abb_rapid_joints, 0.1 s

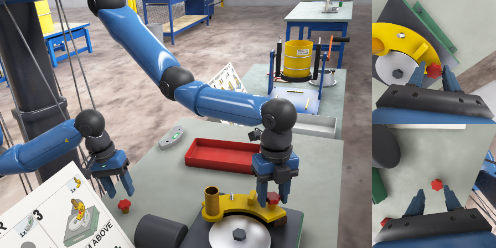R joints -39 -10 127 0 -105 -83, 328 -13 77, 16 13 -98, -83 -52 -20, 48. L joints -4 50 46 0 -97 -33, 700 171 122, 0 0 -100, 60 80 0, 44. Torso joints 736. Base. Camera 990 -402 657, -62 63 -46, 74 67 -7
T_ROB_R: MoveAbsJ [-39.3,-9.9,126.5,0.0,-104.8,-83.0], vmax, fine, tool0;
T_ROB_R: g_MoveTo 47.9;
T_ROB_L: MoveAbsJ [-4.1,50.2,46.4,0.1,-96.7,-32.8], vmax, fine, tool0;
T_ROB_L: g_MoveTo 43.8;
Set_torso [736.2];
Set_base [0.0,0.0,0.0];

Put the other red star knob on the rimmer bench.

T_ROB_L: MoveAbsJ [-4.2,50.3,46.3,0.1,-96.8,-61.2], vmax, fine, tool0;
Set_base [0.1,-0.1,0.0];
